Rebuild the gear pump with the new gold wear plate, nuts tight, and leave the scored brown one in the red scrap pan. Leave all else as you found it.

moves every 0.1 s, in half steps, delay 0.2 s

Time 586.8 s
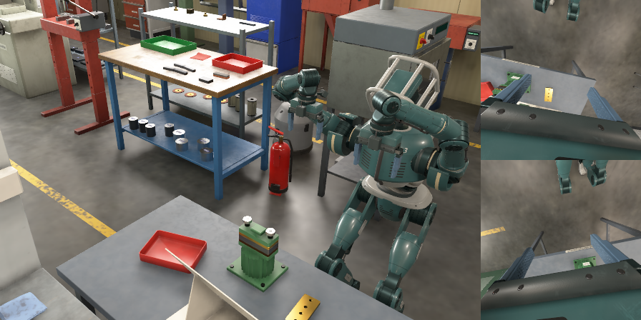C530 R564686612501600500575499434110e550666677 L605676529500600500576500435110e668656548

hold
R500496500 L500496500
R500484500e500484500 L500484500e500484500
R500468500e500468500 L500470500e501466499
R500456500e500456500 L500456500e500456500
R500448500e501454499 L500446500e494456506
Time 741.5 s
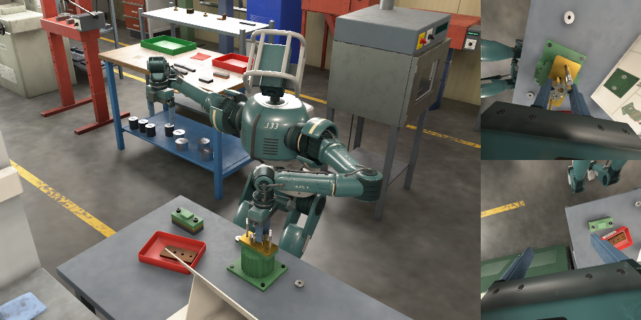C530 R429681634501600499575499433110e425661701 L521733519499600499448499415033e596680515

L500552500
hold
hold
hold
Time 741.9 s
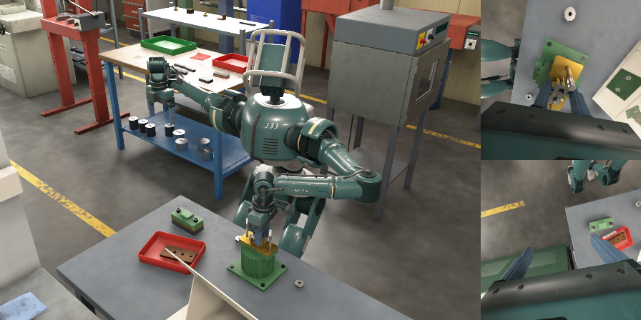C530 R429681634501600500575499433110e425661701 L520737519500600500447500415033e596681515

hold
L504506499500496500500
L502500499500492500500
L502494499502492499500e498492501
L500488500502494499500e498486501
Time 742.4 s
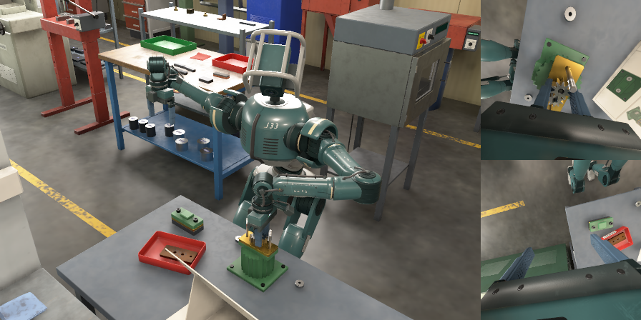C530 R429681634501600499575499433110e425661701 L520738519500600499448499414033e595681515

L500486500500496500500e498488501
Le504494501
hold
hold
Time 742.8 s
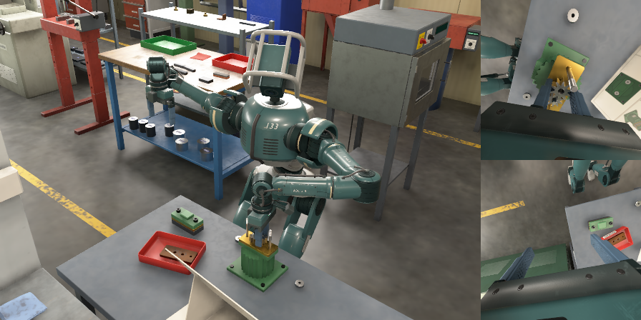C530 R429681634501600500575499433110e425661701 L520737519501600499452500412033e595680515

hold
hold
L500502500
hold
hold
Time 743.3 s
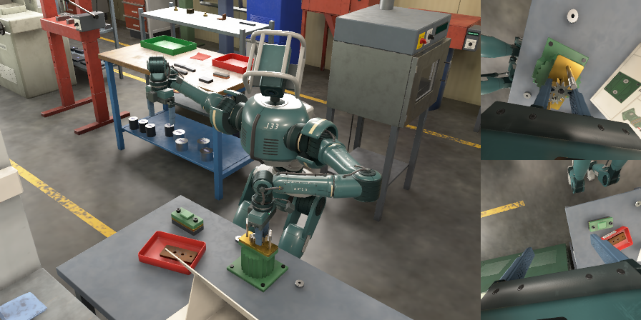C530 R429681634501600500575499433110e425661701 L520736519500600499452500412033e595680515

hold
L500500500497502497500
L500500500496504493500
L500508500496504493500
L500514500
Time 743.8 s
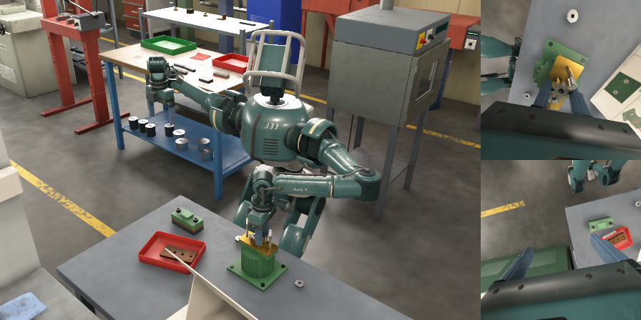C530 R429681634501600500575499433110e425661701 L520736519501600499452499412033e594680515

L500518500
L500516500
L500510500
hold
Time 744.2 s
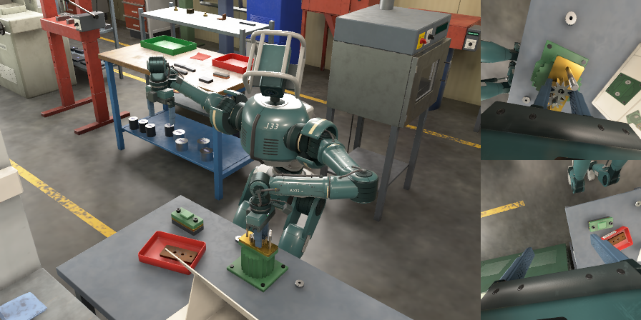C530 R429681634501600500575499433110e425661701 L520739519504600497450499413033e592680514

hold
L500502500500500500515
hold
hold
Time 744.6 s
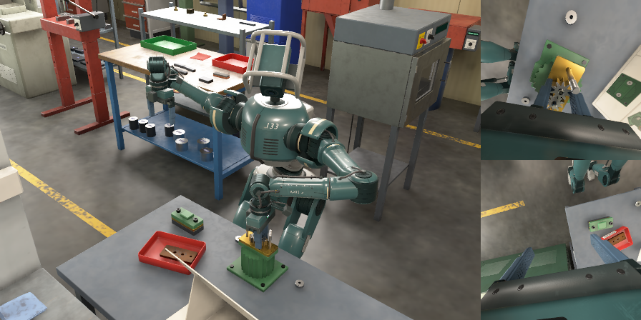C530 R429681634501600500575499433110e425661701 L520740519504600497450499413034e592681514

hold
hold
hold
L501484502
L501462502
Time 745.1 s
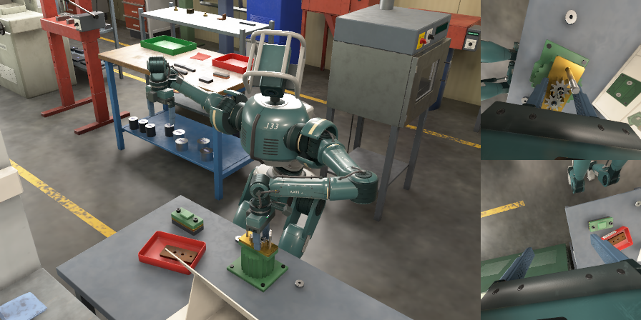C530 R429681634501600500575499433110e425661701 L520740519504600497450499413048e592681514

L500430500
L500412500
L495420504501500502500
L485440513501500502524
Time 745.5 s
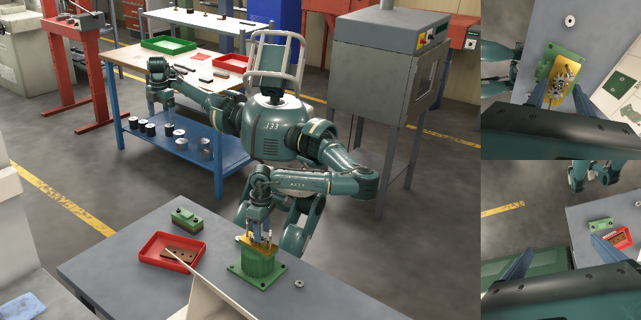C530 R429681634501600500575499433110e425661701 L521729519504600497450499413048e593678514

L467468530502502499500
L446488551502504499500e438478495
L424500569501506502500e416476497
L413504581501508502500
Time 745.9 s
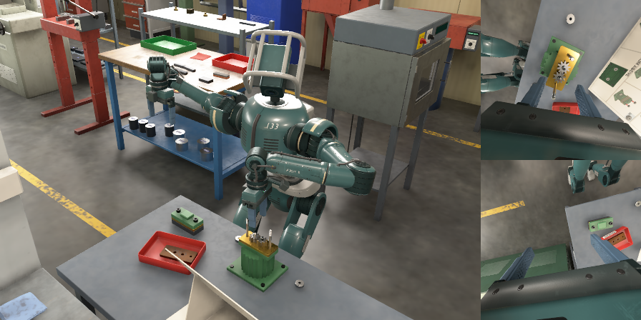C530 R429681634501600500575499433110e425661701 L515718524503600498449500414063e589673514

L410512586501508502500
L408522586501506502500
L409534584502506501500
L411544583502508501500e390510531
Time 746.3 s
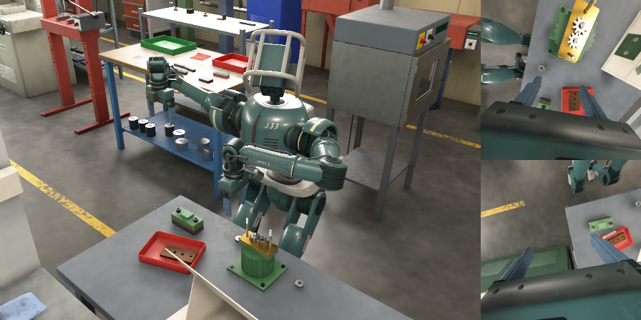C530 R429681634501600500575499433110e425661701 L497720541502600498445499417072e568670514

L415548580501506502500e400512537
L413550581501506502500e399520545
L413550581501508504500e405524552
L415552580501508504500
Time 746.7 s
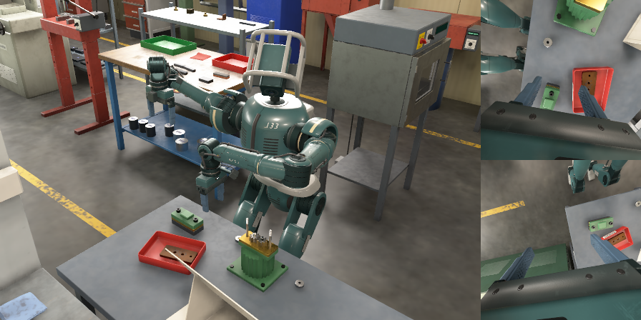C530 R429681634501600500575499433110e425661701 L478729559502600499441500419072e544672521

L417550575501506502500
L426548569501506502500
L443552549
L465556531501504502500
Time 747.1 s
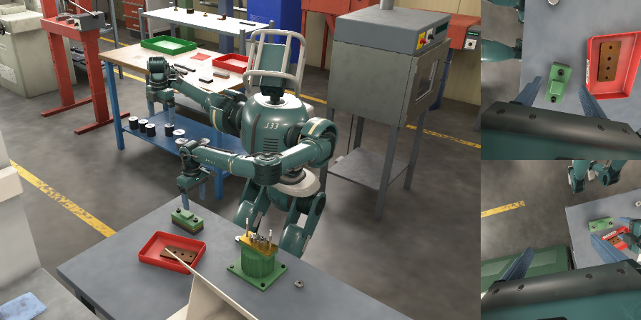C530 R429681634501600500575499433110e425661701 L459740575502600499437500422072e523678533

L484548511501502502500
L494534502
L499520498
L500512500
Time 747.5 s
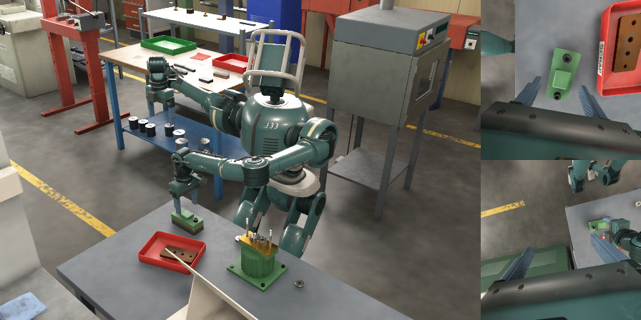C530 R429681634501600500575499433110e425661701 L453750581501600499435500424072e515685542

hold
hold
hold
hold
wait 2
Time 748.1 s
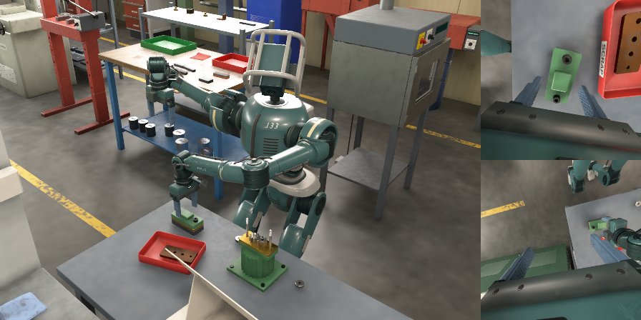C530 R429681634501600500575499433110e425661701 L453752581500600499435500424072e515686542

L499498498
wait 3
L500520500e497500503
L500540500e495514505
L500554500
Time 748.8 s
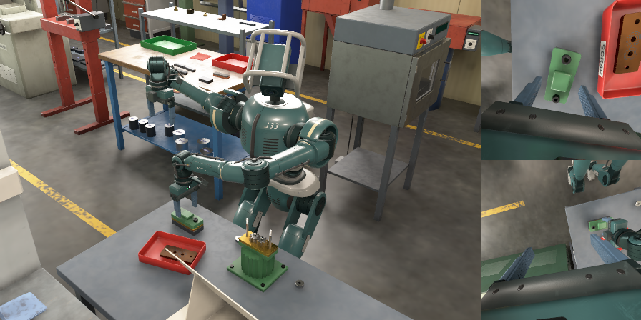C530 R429681634501600500575499433110e425661701 L453752581500600499435500424072e515686542

L500556500
L500546500
L500532500
L500524500
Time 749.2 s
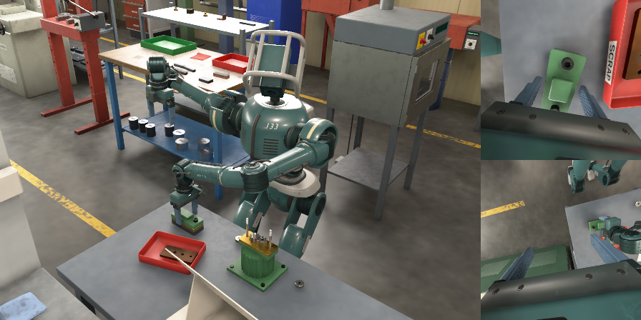C530 R429681634501600500575499433110e425661701 L453762581501600499435500424072e514691543

L501520502
hold
L500504500
L499500498
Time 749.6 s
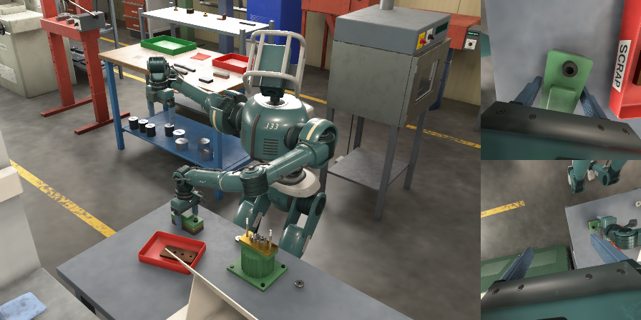C530 R429681634501600500575499433110e425661701 L453768581501600499435500424072e514695543

L499500498500500500460
L499500498500500500460
L500500500500500500460
L500500500500500500460
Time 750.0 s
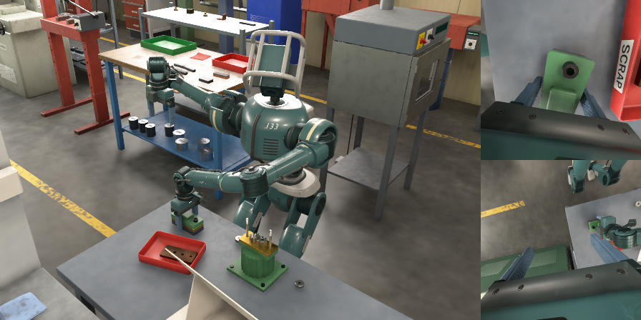C530 R429681634501600500575499433110e425661701 L453769581500600499435500424066e514695543

L499500498500500500460
L499500498500500500490
L499500498500500500490
L500500500500500500490
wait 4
L499486498
L499470498
L498442501
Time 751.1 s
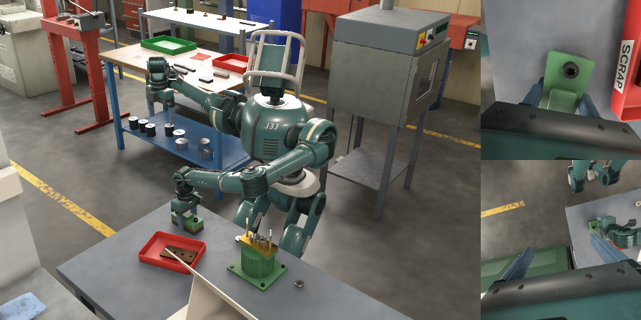C530 R429681634501600500575499433110e425661701 L453769581501600500435500424056e514695543

L499422502501500502500e504452491
L507406496
L517408485
L528420473
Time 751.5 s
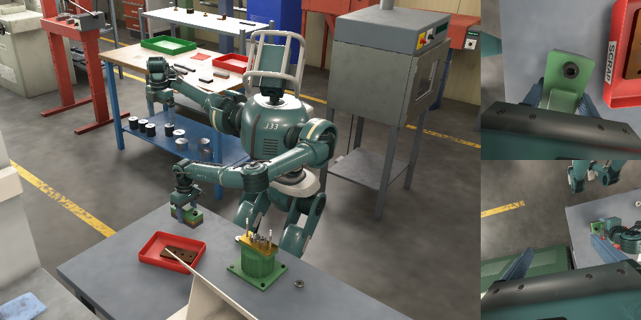C530 R429681634501600500575499433110e425661701 L453758580500600500435500424056e515690542

L538436464
L544442458
L548444457e550468457
L550444455e554468458
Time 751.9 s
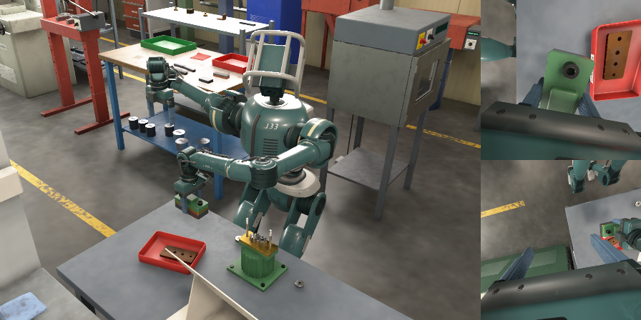C530 R429681634501600500575499433110e425661701 L460744574500600500435500424056e521682535

L550444455e556470461
L550446455e557470465
L546444456e554474470
L548444455502500499500e558476471
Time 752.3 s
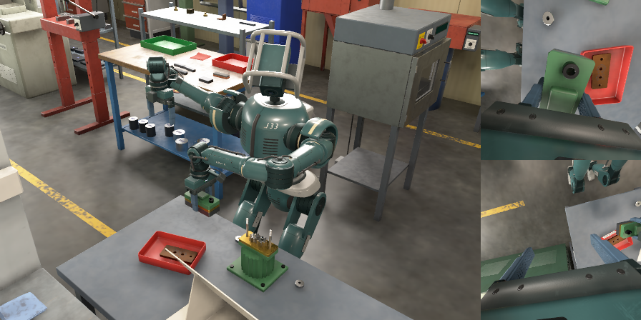C530 R429681634501600500575499433110e425661701 L470734565500600500435500424056e532676526

L548446455e557476475
L550446455e562478476
L548448455e559478481
L550452455e563482482
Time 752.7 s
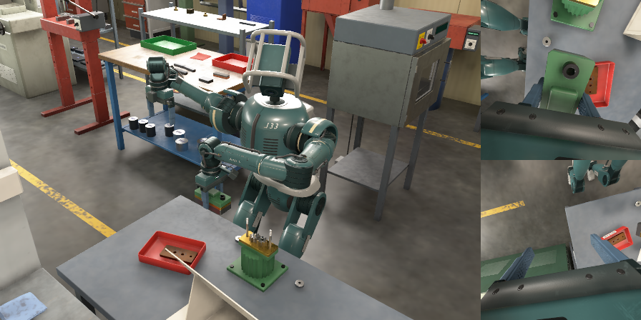C530 R429681634501600500575499433110e425661701 L481725555500600501435501424056e545672520

L553458452e566488483
L554466449e568494485
L556472447e571500486
L556478449e570500491
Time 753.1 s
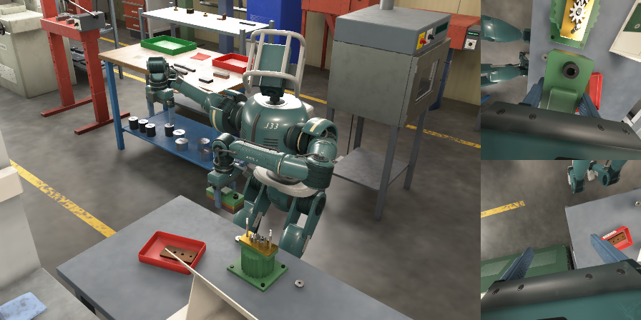C530 R429681634501600500575499433110e425661701 L492717545500600501435501424056e559669516

L556482449e573500494
L558484446e572506496
L556482447502500499500e568506499
L554482449e565504502
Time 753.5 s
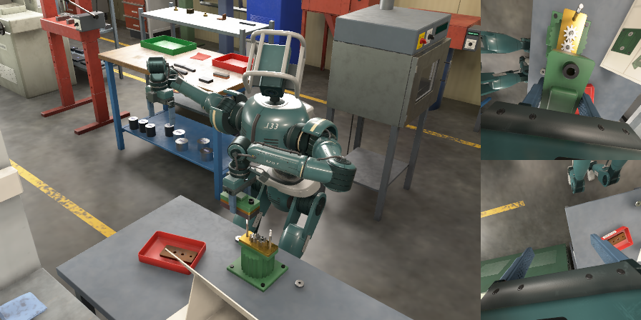C530 R429681634501600500575499433110e425661701 L504715534500600501435501424056e574670514

L550484455e557504505
L536494467e538508504
L523502479e526506503
L510510493e511506501
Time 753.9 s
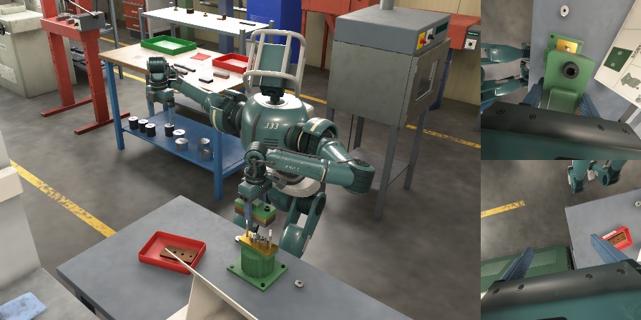C530 R429681634501600500575499433110e425661701 L516714523500600502435501424056e588672514

L502510499e508506500
L499506502e502502499
L499498502e502500499
L501492502e502500499
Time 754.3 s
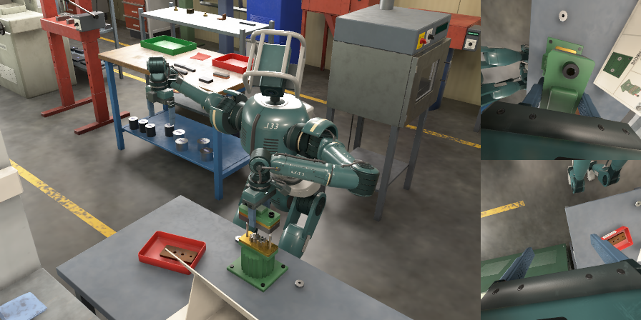C530 R429681634501600500575499433110e425661701 L518718521500600502435501424056e591674515

Le500498500
hold
hold
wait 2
L499488504
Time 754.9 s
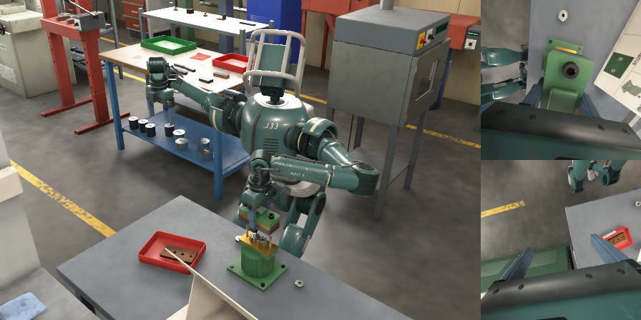C530 R429681634501600500575499433110e425661701 L518719521500600502435501424056e591675514

hold
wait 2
L500494500
L502500501
L502504501
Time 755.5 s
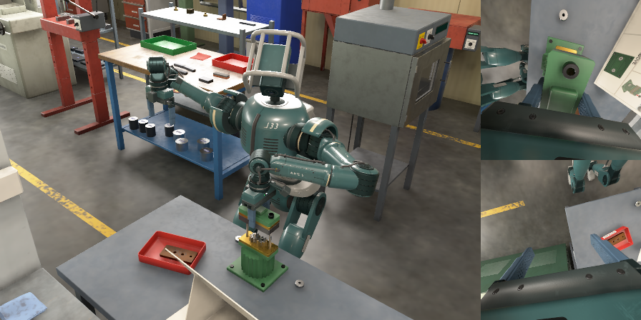C530 R429681634501600500575499433110e425661701 L518719521500600502435501424056e591675514

L501502502
hold
hold
hold
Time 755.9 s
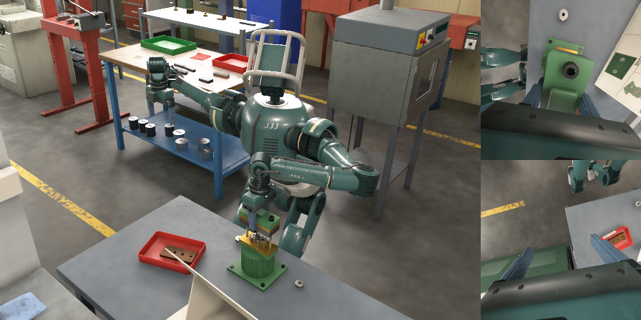C530 R429681634501600500575499433110e425661701 L518721521500600502435501424056e592676514

L499496498
L499504496
L499512496
L499516496
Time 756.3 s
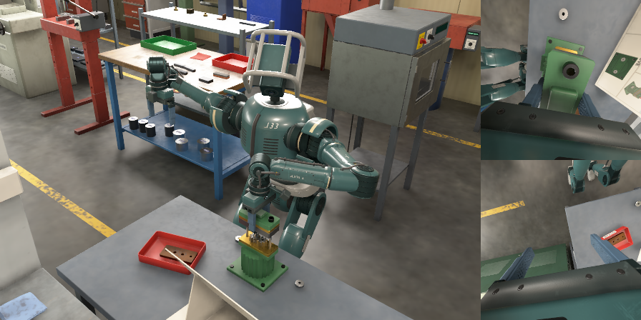C530 R429681634501600500575499433110e425661701 L518722521500600502435502424056e592676514

L499508496
L499498496
hold
hold
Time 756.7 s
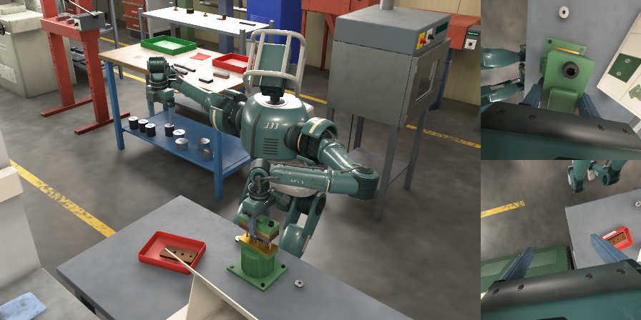C530 R429681634501600500575499433110e425661701 L518726521500600502435502424056e592678514

L499500496
L499510496501500502500
L499516496
L499514496
hold
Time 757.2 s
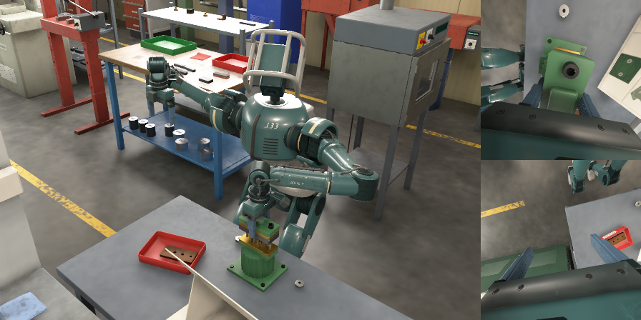C530 R429681634501600500575499433110e425661701 L518729521500600502435502424056e592679514

hold
L498492494
hold
L498494494
L498502494e504496501
L498510494e506498500
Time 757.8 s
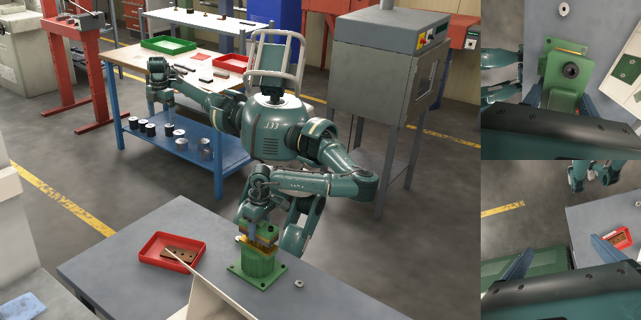C530 R429681634501600500575499433110e425661701 L518731521500600502435502424056e592680514

Le502504499
L498494494
hold
hold
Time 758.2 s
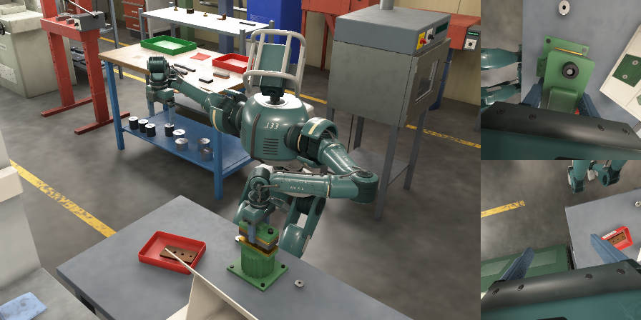C530 R429681634501600500575499433110e425661701 L518734522500600502435502424056e592680514

L499498496498500501500
L499504498
L500508500496500499500
L500506500
L500506500
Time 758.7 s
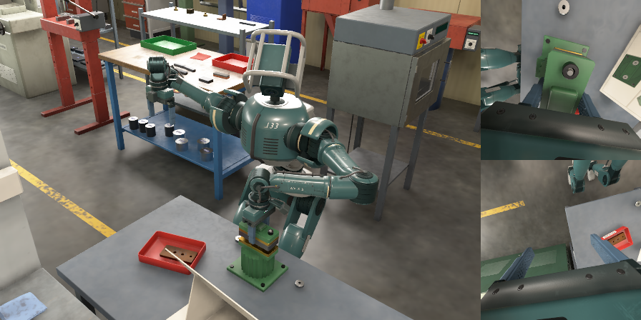C530 R429681634501600500575499433110e425661701 L518735521500600501435501424056e592681514

L500504500
L500498500
hold
hold
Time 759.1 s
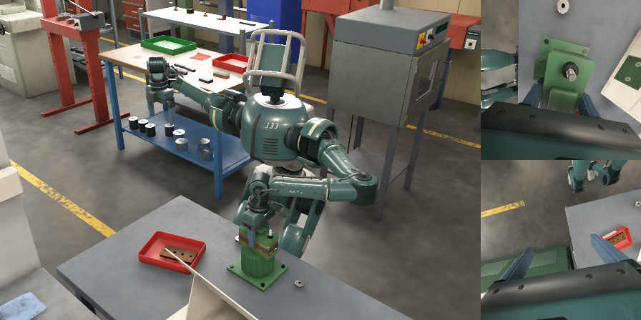C530 R429681634501600500575499433110e425661701 L518739521500600500435500424056e592682514

L500502500500500500516
hold
hold
hold
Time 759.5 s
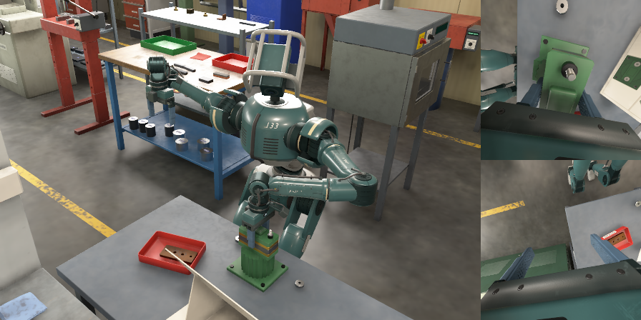C530 R429681634501600500575499433110e425661701 L518739521500600499435499424064e592682514

L502494501e504488501
L501476502e498484501
L501450502e502480501
L500426500
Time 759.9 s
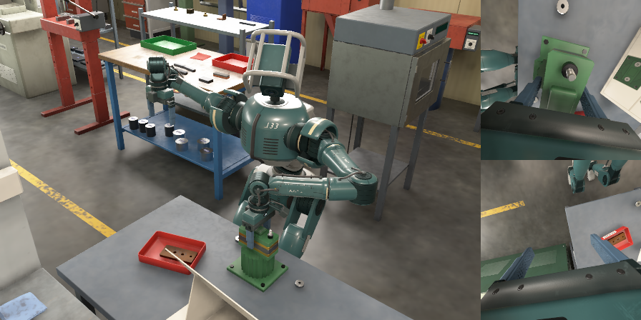C530 R429681634501600500575499433110e425661701 L518738521500600499435500424072e592681514

L501418502
L496430509
L490454524500500500470
L482478547
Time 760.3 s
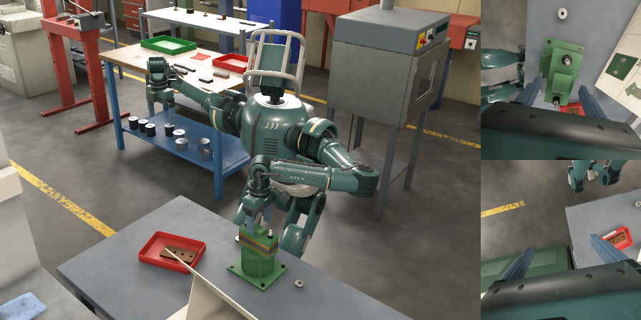C530 R429681634501600500575499433110e425661701 L518722522500600499435499424072e592676514

L471496573
L462506594e435480498
L459522599
L465546589
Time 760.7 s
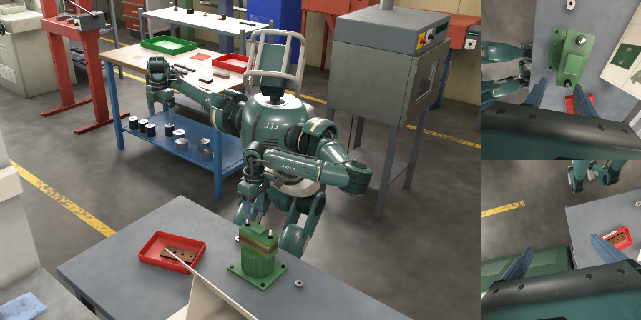C530 R429681634501600500575499433110e425661701 L513718534500600499435499424048e586673514

L473576572
L480600554
L484612540
L486614533e457552504
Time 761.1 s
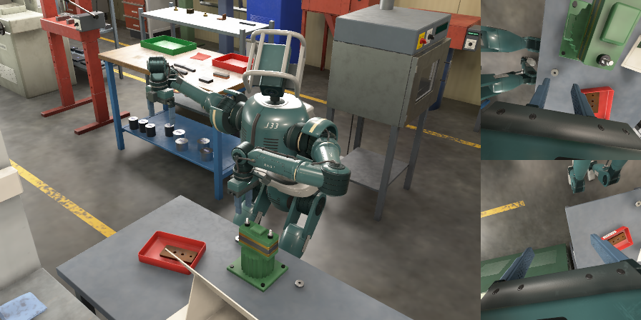C530 R429681634501600500575499433110e425661701 L505731552500600499435499424042e571674513

L491604526
L494588516
L498564507
L498540501
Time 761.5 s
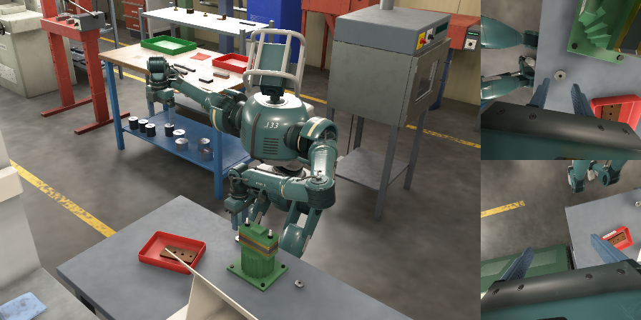C530 R429681634501600500575499433110e425661701 L503754558500600500435500424042e562685513

L499522498
L500512500
L500506500
hold
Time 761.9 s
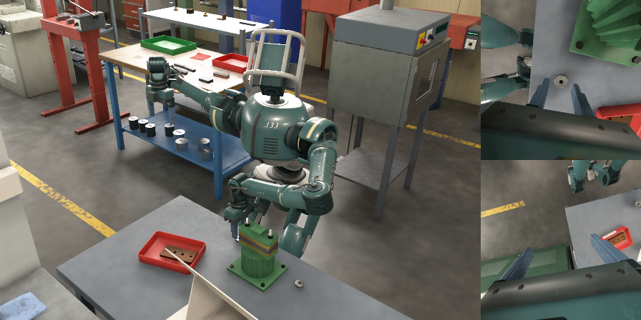C530 R429681634501600500575499433110e425661701 L503762558500600500435500424042e560691514

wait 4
L499500498
hold
hold
hold
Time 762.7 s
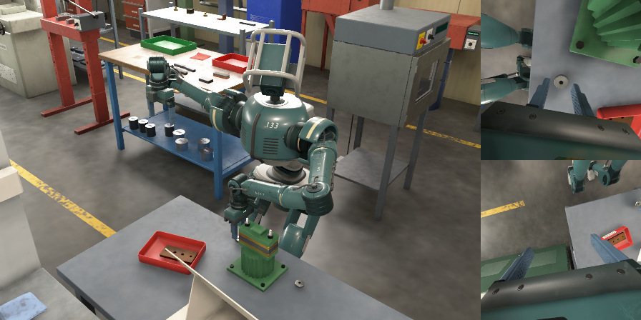C530 R429681634501600500575499433110e425661701 L502763558500600500435500424042e560691514

L500512500
L499524498
L498526501
L498524501
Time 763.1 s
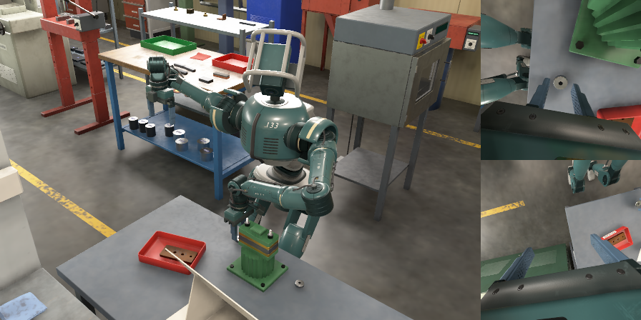C530 R429681634501600500575499433110e425661701 L502764558500600499435500424042e560692514

L500514500
hold
hold
L500500500500498500460
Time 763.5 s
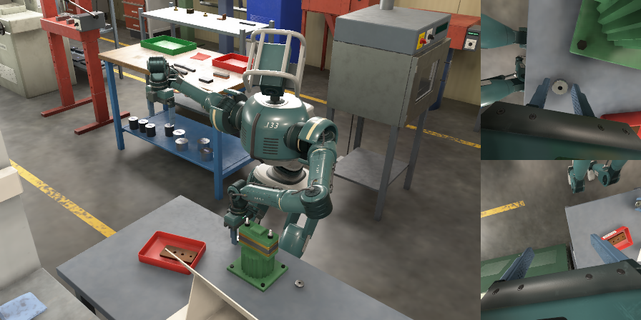C530 R429681634501600500575499433110e425661701 L502768558500600500435500424042e560694514

L500500500500498500460
L500500500500500500462
hold
hold
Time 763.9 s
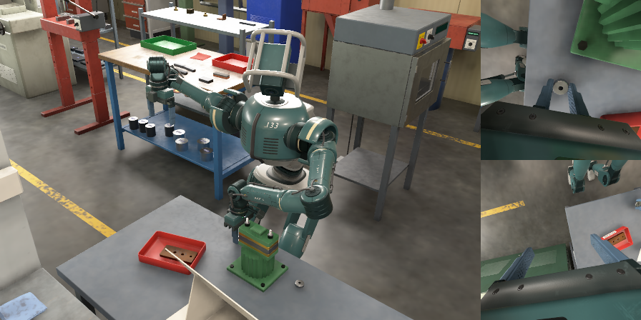C530 R429681634501600500575499433110e425661701 L502768558500600500436500423029e560694514

hold
L500482500
L500460500
L500432500e501458498
L501416498500496500500
